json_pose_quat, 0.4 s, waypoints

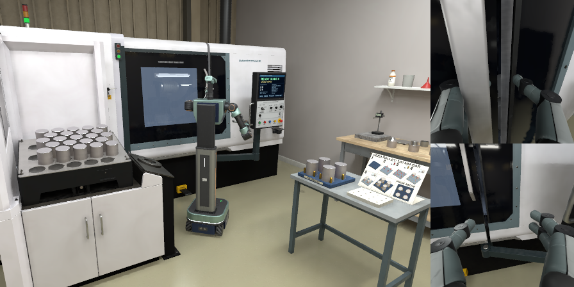R 567 -205 318, 82 57 0, 57 -82 1, 95, tips 0 -57 145, 12 55 147, -12 55 147. L 860 226 677, 97 25 0, 25 -97 -1, 39, tips 0 27 146, 12 -31 147, -12 -28 147. Base. Camera -2891 -738 926, 94 22 -25, 23 -97 2
{"right": {"position": [0.567, -0.205, 0.318], "rotation": [0.208, -0.673, -0.216, -0.676], "gripper": 0.095, "thumb": [0.000, -0.057, 0.145], "index": [0.012, 0.055, 0.147], "middle": [-0.012, 0.055, 0.147]}, "left": {"position": [0.860, 0.226, 0.677], "rotation": [0.093, -0.703, -0.088, -0.699], "gripper": 0.039, "thumb": [0.000, 0.027, 0.146], "index": [0.012, -0.031, 0.147], "middle": [-0.012, -0.028, 0.147]}, "base": [0.000, 0.000, 0.000]}

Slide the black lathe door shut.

{"right": {"position": [0.570, -0.209, 0.316], "rotation": [0.210, -0.674, -0.214, -0.675], "gripper": 0.094, "index": [0.012, 0.056, 0.147]}, "left": {"position": [0.885, 0.196, 0.662], "rotation": [0.078, -0.702, -0.078, -0.704], "gripper": 0.023, "thumb": [0.000, 0.026, 0.145], "index": [0.012, -0.020, 0.146], "middle": [-0.012, -0.019, 0.147]}}
